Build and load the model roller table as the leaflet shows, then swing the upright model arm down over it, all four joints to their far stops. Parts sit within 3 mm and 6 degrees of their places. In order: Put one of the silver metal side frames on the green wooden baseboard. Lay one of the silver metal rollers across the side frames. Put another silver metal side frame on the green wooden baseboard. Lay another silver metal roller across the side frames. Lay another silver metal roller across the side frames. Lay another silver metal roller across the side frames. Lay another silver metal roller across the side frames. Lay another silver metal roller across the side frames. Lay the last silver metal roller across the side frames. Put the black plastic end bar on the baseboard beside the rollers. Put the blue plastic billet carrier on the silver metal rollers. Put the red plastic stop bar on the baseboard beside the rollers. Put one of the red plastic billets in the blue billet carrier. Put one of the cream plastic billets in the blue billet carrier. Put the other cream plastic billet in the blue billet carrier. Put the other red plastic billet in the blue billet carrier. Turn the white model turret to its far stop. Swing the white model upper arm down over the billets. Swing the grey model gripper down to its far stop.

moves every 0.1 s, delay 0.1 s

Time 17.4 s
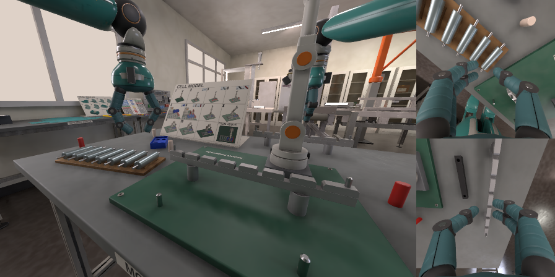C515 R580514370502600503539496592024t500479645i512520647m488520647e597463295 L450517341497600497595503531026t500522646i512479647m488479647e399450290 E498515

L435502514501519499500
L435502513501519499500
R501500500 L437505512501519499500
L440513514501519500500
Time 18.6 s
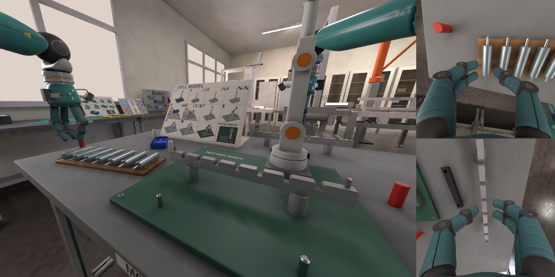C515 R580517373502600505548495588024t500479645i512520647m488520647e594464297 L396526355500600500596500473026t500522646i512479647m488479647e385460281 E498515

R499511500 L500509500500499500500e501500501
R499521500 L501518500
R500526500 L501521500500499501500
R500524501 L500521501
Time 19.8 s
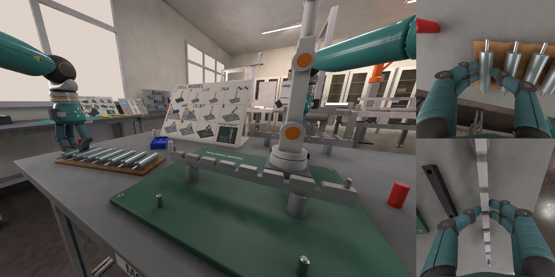C515 R580532373503600505548494588010t500485646i512513647m488513647e593472297 L396538355499600500597501475016t500516644i512483646m488484645e386465283 E498515

Rt500514493i500490495m500490495 Lt500477489i500519492m500519492
Rt500516492i500489494m500489494
R500499500t500514493i500490495m500490495 L500499500t500478490i500518493m500518493
R500495497t500516492i500488495m500488495 L500494499
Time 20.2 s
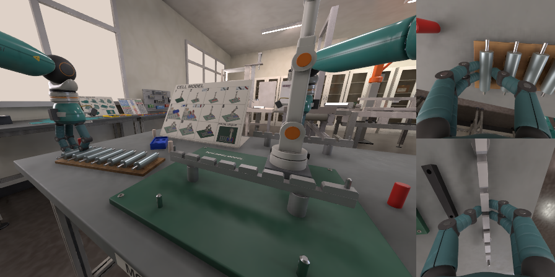C515 R580532373503600505548494588007t500487645i512511646m488511646e593472297 L396538355499600500597501475015t500516644i512484646m488484645e386465283 E498515

R501491491t500519490i500485493m500485493 L501487499500500499500
R504489477t500521489i500484492m500484492 L505480498t500479491
R508490463500500501500t500522489i500482492m500482492e542490473 L510475497500501500500
R512489450e549485463 L517465495500502500500t500480491i500517493m500517493
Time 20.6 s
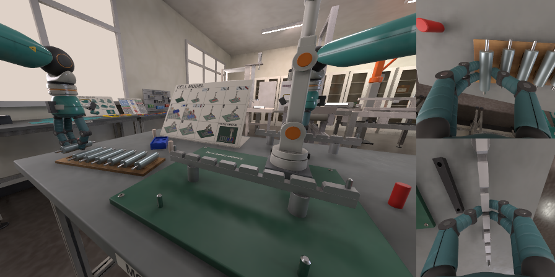C515 R581529367503600505548494588006t500488644i512511646m488511646e600470294 L397532355500600500597500475016t500516644i512484646m488484646e386463282 E498515

R513489441t500522488 L524458493500503500500t500481492m500516494
R513488438 L535462488500503500500t500482492i500516494m500515494
R513489438 L545473484499502500500i500515494
R512489438 L553485482499503500500t500483492e506488503
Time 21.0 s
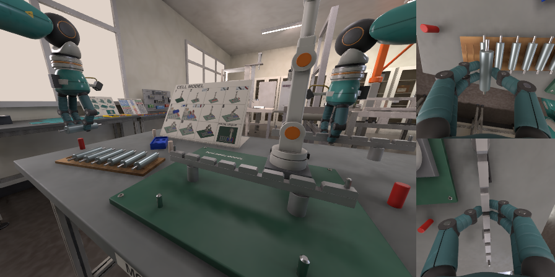C515 R586524342503600506548494588006t500488644i512511646m488511646e620464276 L410517351500600501596500471016t500517644i512484646m488484646e385455280 E498515

R511488438 L556495481500503500500e509492507
R511488438 L557500480500503500500t500483493m500514495e511496509
R511487439t500521489 L556501480500503499500e514495511
R507485439 L553503481499503499500
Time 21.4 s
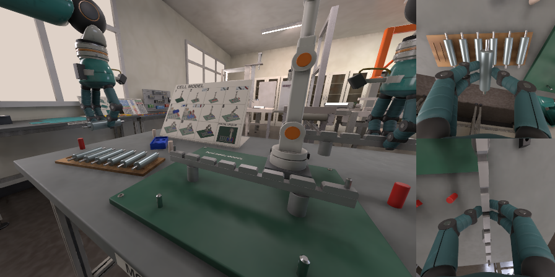C515 R591520315503600506548494588006t500488644i512511646m488511646e631454254 L434514342499600501594501467016t500517644i512484646m488484646e388452282 E498515

R501483442 L548505483499502499500
R487482456 L536507487500502500500
R473480474 L523507491500502500500
R459481495 L511505496t500484493i500514495
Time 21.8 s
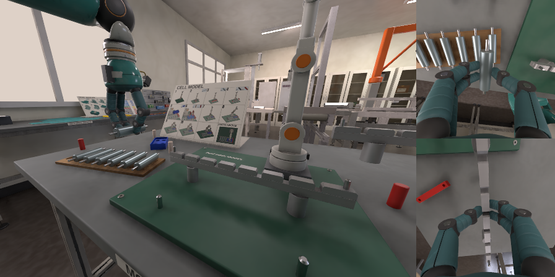C515 R588513294503600506548494588006t500488644i512511646m488511646e633444234 L452517335499600501593501463016t500517645i512484646m488484646e395451287 E498515

R449483511
R443486520e484522573
R440488521
R438493516
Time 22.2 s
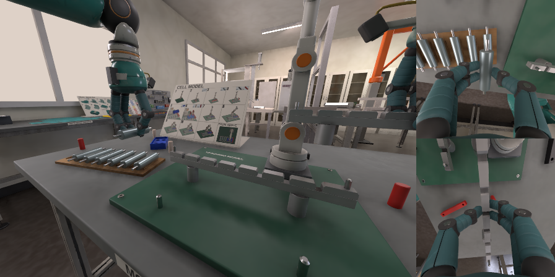C515 R566506298502600505548495588006t500488644i512511646m488511646e631450253 L454517335499600500593501463016t500517644i512484646m488484646e396452288 E498515

R437498509
R438505501
R439511493
R441517485
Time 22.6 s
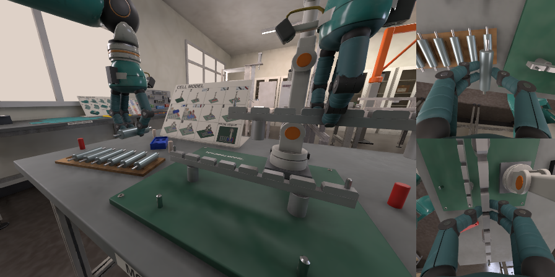C515 R539506301503600505548495588006t500488644i512511646m488511646e613456282 L454517335500600500593500463016t500517644i512484646m488484646e396452288 E498515

R443521480e446511536
R446523477e446510530
R449522476 L500500500
R456519479t500520490
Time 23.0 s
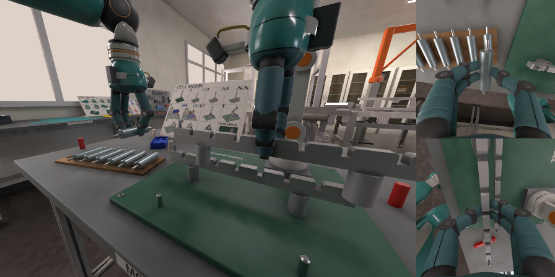C515 R515515293503600505548494588006t500488644i512511646m488511646e590461299 L454517335500600500593500463016t500517644i512484646m488484646e396452288 E498515

R465516484
R477510490
R487505495
R494502498
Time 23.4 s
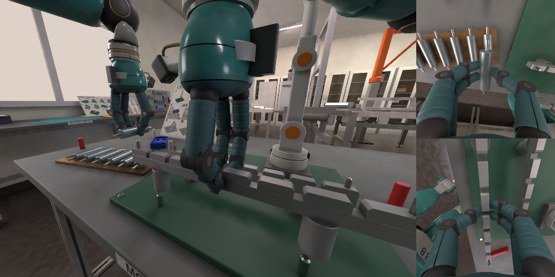C515 R502521287503600505548494588006t500488644i512511646m488511646e572465305 L454517335500600500593500463016t500517644i512484646m488484646e396452288 E498515

hold
hold
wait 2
R500500500
R499503499502501499500
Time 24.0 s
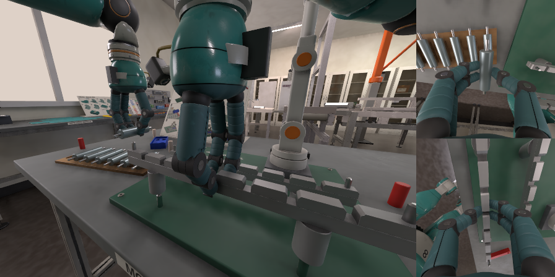C515 R501522286502600505548495588006t500488644i512511646m488511646e571466305 L454517335500600500593500463016t500517644i512484646m488484646e396452288 E498515

R499505499502501498500
R500505500
R500505500
R500505500
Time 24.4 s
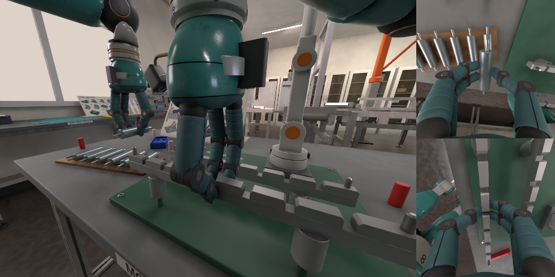C515 R500524286504600507549492587006t500488644i512511646m488511646e569467305 L454517335500600500593500463016t500517644i512484646m488484646e396452288 E498515

R500505500
R500505500 Lt500485494
R499505500
R499504500
